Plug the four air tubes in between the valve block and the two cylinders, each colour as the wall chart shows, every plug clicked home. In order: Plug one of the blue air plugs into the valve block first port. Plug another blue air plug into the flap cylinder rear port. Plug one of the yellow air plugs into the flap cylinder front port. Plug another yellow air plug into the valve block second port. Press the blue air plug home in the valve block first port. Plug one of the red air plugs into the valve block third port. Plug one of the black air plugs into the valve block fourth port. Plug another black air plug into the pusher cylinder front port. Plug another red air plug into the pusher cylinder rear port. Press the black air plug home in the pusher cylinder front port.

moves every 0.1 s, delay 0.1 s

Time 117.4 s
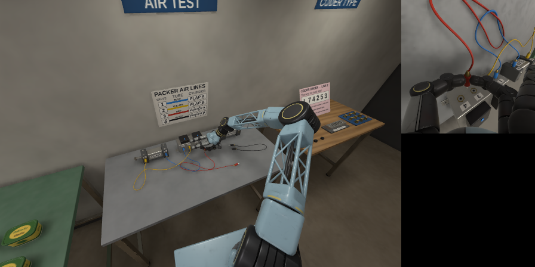C541 R503711457443582495422443474006t500483657i530623658m500512660r470626656e596588380

R478507511501496502500
R484506510501497502500
R490505509
R495502506
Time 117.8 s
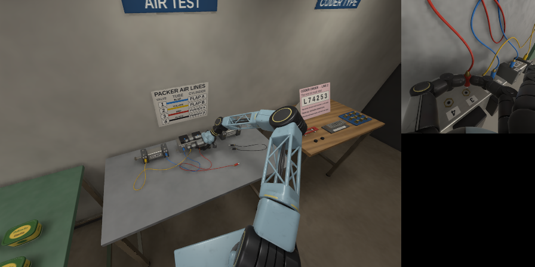C541 R494714461441580492425441469006t500483657i530623658m500512660r470626656e590596385

hold
hold
hold
R500501502500499500500
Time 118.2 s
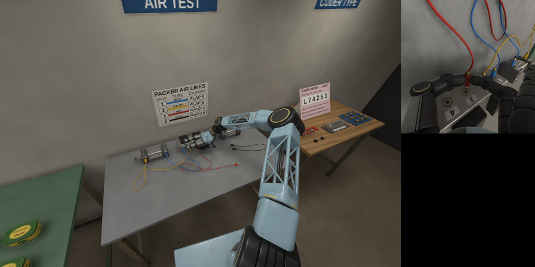C541 R493715462440580492425441469006t500483657i530623658m500512660r470626656e589598386

R499501504
R499501506
R499501505500499500500
R499501504
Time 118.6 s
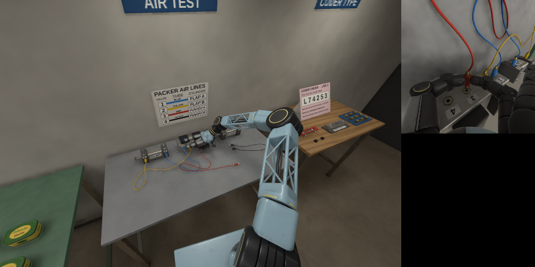C541 R493715464440580491426441468006t500483657i530623658m500512660r470626656e588599387

R499500504
R499500503
R498500503
R498500503
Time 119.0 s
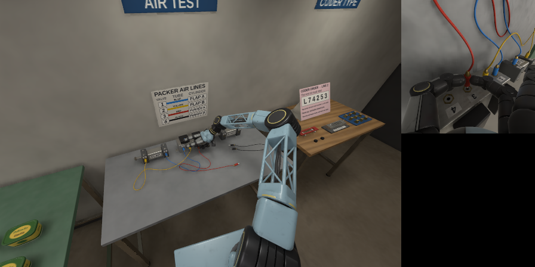C541 R492715465441580491426441468006t500483657i530623658m500512660r470626656e587600388

R498500503
R499499503
R499500504
R499500504
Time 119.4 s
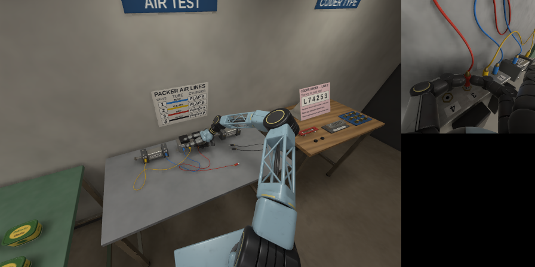C541 R491715467441580491426441468006t500483657i530623658m500513660r470626656e586601389

R499500504
hold
hold
hold
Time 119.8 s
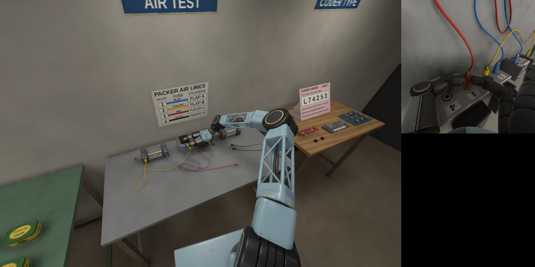C541 R491715467441580491426441467006t500483657i530623658m500513660r470626656e585602389

R500499503
R500500504
R499500505
R499499505
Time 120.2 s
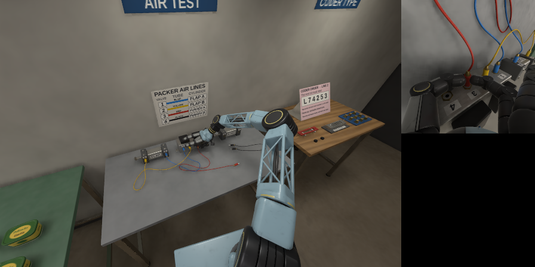C541 R491715468441580491426441467006t500483657i530623658m500513660r470626656e585602389

R499499506
R499499507
R499500507
R498500508
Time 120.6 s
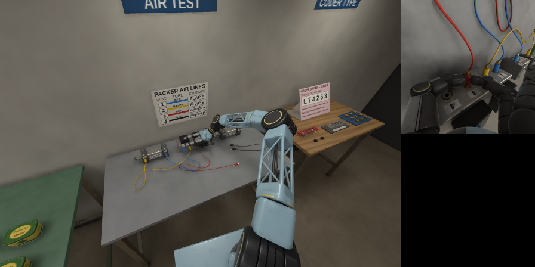C540 R490715469441580491426441468007t500483657i530623658m500513660r470626656e584602390

hold
R499499507
R499499506
hold
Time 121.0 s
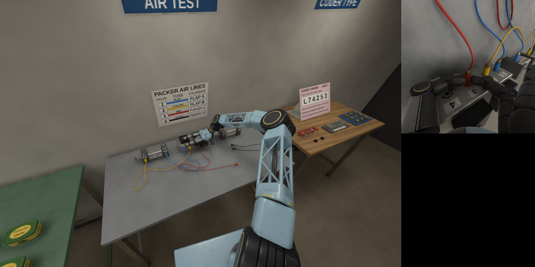C540 R490715470441580491426441468007t500483657i530623658m500513660r470626656e583603390

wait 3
R500499504
R501499502
R501499501
R502499499
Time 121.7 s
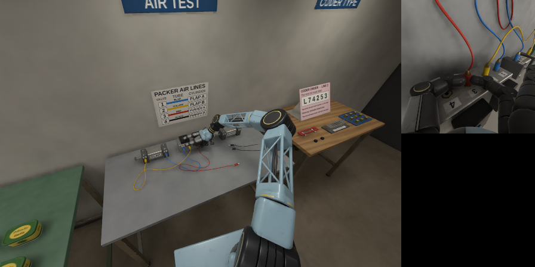C541 R490715470440580491426441468006t500483657i530623658m500513660r470626656e583603390

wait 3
R502499499
R502499498
hold
hold
R502500499t500507496i500502499m500488493
Rt500500499i500499500m500499500
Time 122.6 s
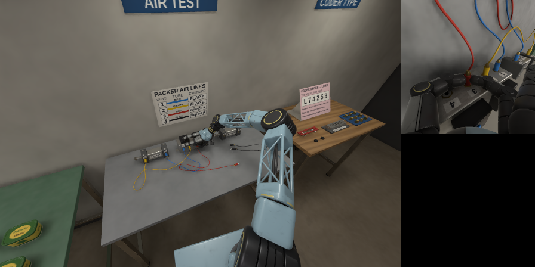C541 R490715469441580491426441468007t500483658i530623658m500513660r470626656e584602389

R501499500t500499500i500499501m500501500
R501500500
Rt500498500m500500499
Rm500500499
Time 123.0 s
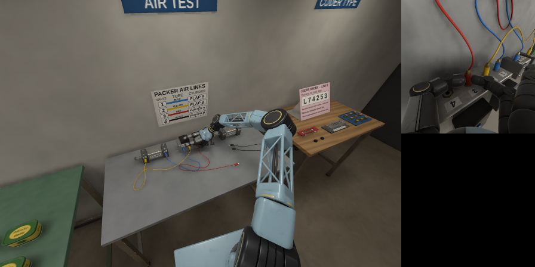C541 R490715469441580491426441468010t500482657i530622660m500515661r470626656e584602390

Rt500495500i500501499m500504499
Rt500494500i500501499m500508499r500500501
Ri500502498
Rt500498501m500504500r500499501
Ri500503497m500501500
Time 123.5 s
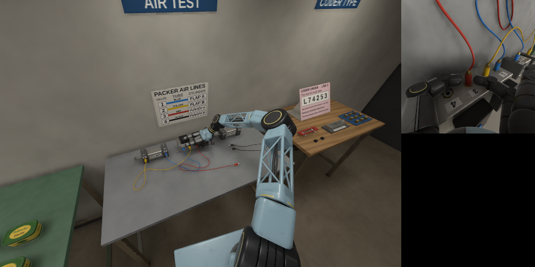C541 R491715469441580491426441468022t500477657i530622660m500522660r470626656e584603390

Rm500499500
R501498499i500504497
R507493496i500504496
R513486492500500499500i500502498
R517476483500499496500
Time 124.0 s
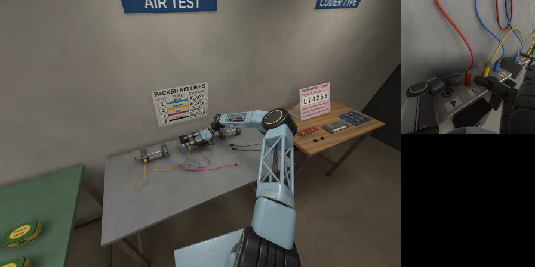C541 R492714469441580491426441468023t500476658i530624658m500522660r470625657e585601389

R517469475501496493500
R516473477502492492500
R517483485503489492500
R520491492503486493500
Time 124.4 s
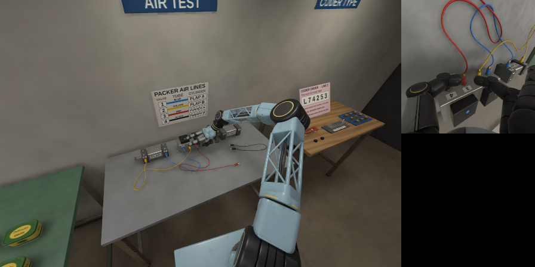C540 R499703461448585490423448462022t500476658i530625657m500522660r470625657e588586383

R523494495504484493500
R526495498504484493500
R529496501504484493500
R531497503505484493500
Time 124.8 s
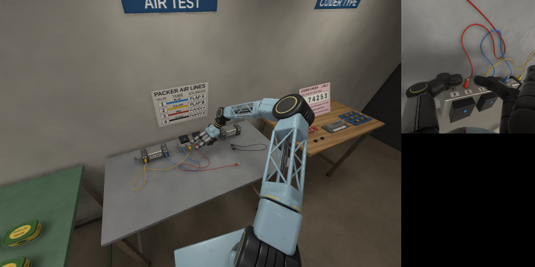C541 R509701458459590486429459443022t500476658i530625657m500522660r470625657e587580381

R533497504505484494500
R533498505505484494500
R533499506504484493500
R533500507505484494500
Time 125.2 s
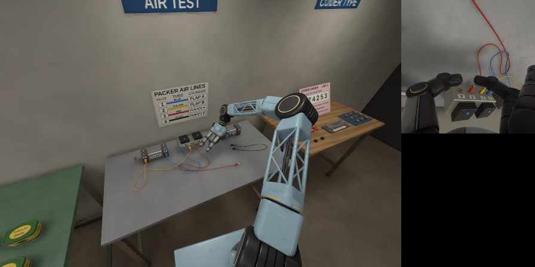C541 R523699459470594484441469425022t500476658i530625657m500522660r470625657e589579379

R532500508505484495500
R534502509505484496500
R535504510506484497500
R537507510506484498500
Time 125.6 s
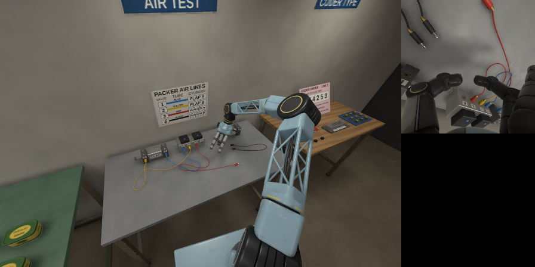C541 R537700462481597486460479411022t500476658i530625657m500522660r470625657e591579378

R538509509506484498500
R536512509506483498500
R534513509506483498500
R530515507506484498500
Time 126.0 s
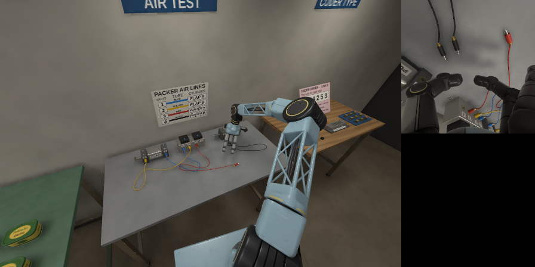C541 R553704466486598490483488402022t500476658i530625657m500522660r470625657e597583376

R525518505506485498500
R518523504505489499500
R511526503503494500500
R507525502502496500500
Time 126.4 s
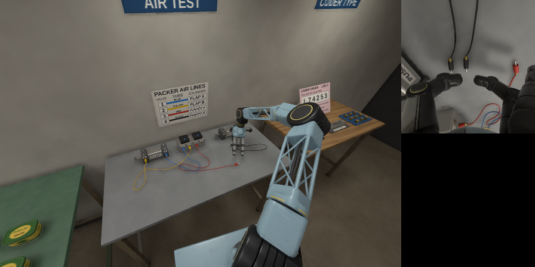C541 R564711469489599495504496400022t500476658i530625657m500522660r470625657e603588376

R504519501
R502511500501499499500
hold
hold
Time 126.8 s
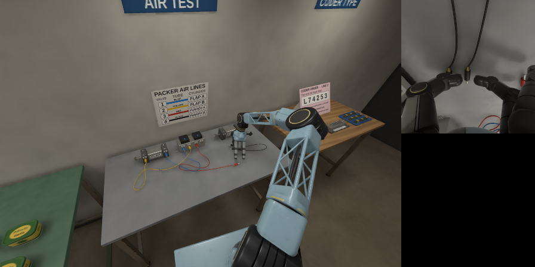C541 R566720470489599496508497400022t500476658i530625657m500522660r470625657e604593377

hold
hold
R500502500
R499504499
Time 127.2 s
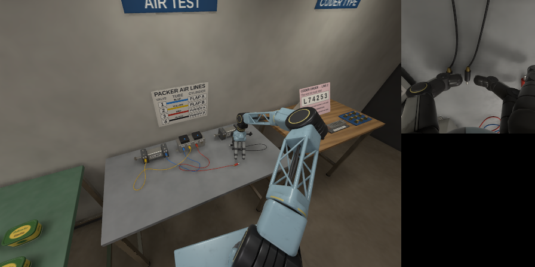C541 R566720470490599497508497400022t500476658i530625657m500522660r470625657e603593377

R499507498500501500500
R499508496e504505499
R500507493
R501505491
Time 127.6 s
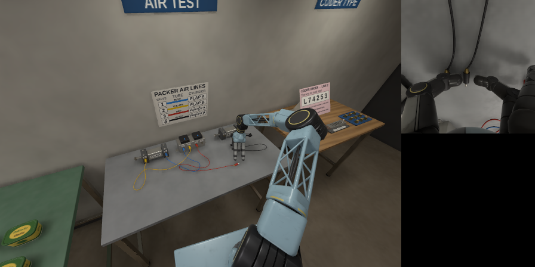C541 R566723469490599497507497400022t500476658i530625657m500522660r470625657e604594377

R501503491
R501503492
R501503494t500499500
R501502495
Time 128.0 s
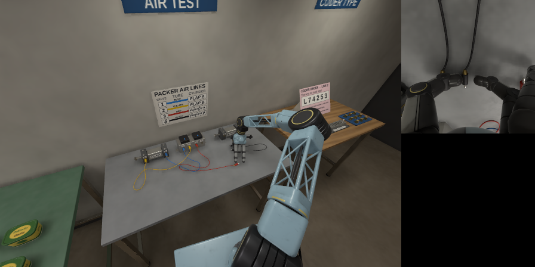C541 R566724465490599497507498400022t500476658i530625657m500522660r470625657e606593376

hold
hold
hold
hold
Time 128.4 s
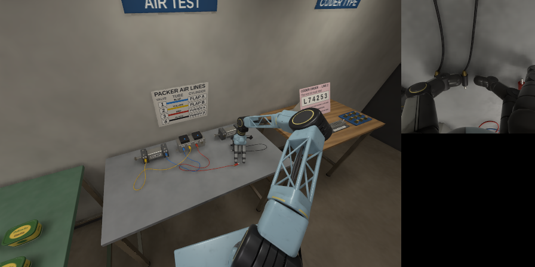C541 R566724465490599497507498400023t500476658i530625657m500522660r470625657e606593375

hold
hold
hold
hold
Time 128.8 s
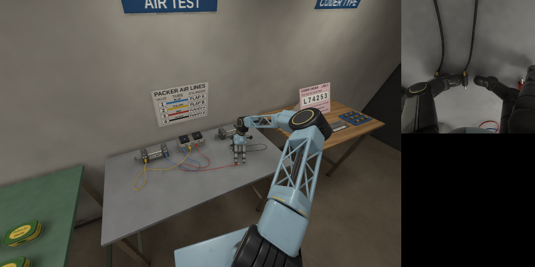C541 R566724465490599497507497400023t500476658i530625657m500522660r470625657e606593375

R498500502499497501500
R497501504498493502500
R498503504499494502500
R499505502
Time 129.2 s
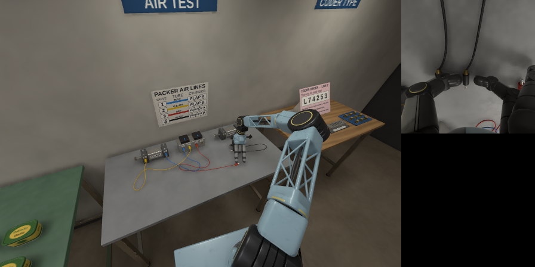C541 R566724465488599494513496401023t500476658i530625657m500522660r470625657e606595376

hold
R500501500
Rt500501500
hold
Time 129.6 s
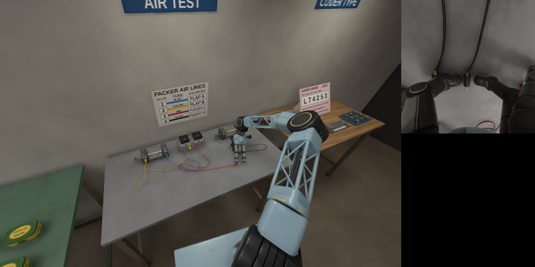C541 R566725466488599494514496401023t500476658i530625657m500522660r470625657e606596376

Rt500502500m500499500
Rt500505500m500495500
hold
Rt500504500m500495500
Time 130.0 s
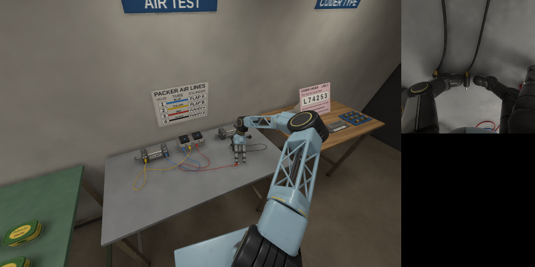C541 R566725466488599494514496401017t500479658i530625657m500519660r470625657e606596376

Rt500503500m500495500
Rt500503500m500495500
Rt500499500m500499500
Rt500501499i500496504m500497498r500496504
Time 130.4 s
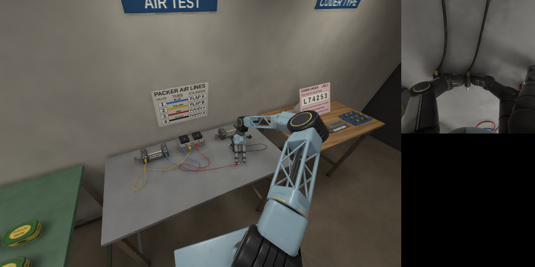C541 R566725466488599494514496401010t500482658i530625657m500515661r470625657e606596376

Rt500501498i500493506r500493506
Rt500503498i500493506m500496498r500493506
Ri500493505r500493506
Rt500502499i500494505r500492506
